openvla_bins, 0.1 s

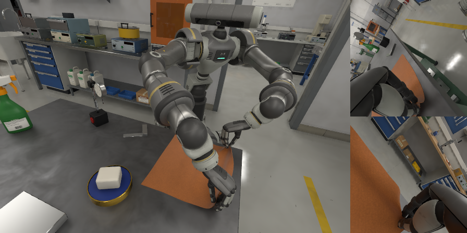R 112 225 438, -13 93 34, 93 23 -28, 0, tips 14 31 105, 18 43 106, 4 42 107, -11 39 102, -24 40 92. L 201 106 635, -18 93 32, 93 27 -25, 0, tips 12 -28 105, 17 -41 105, 3 -41 106, -10 -38 102, -23 -40 92. Camera 453, 6 -84 -53

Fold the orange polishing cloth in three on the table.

125 124 127 128 128 128 0 128 128 128 128 128 128 128 128 128 128 128 128 128 128 128 126 124 127 128 128 128 0 128 128 128 128 128 128 128 128 128 128 128 128 128 128 128
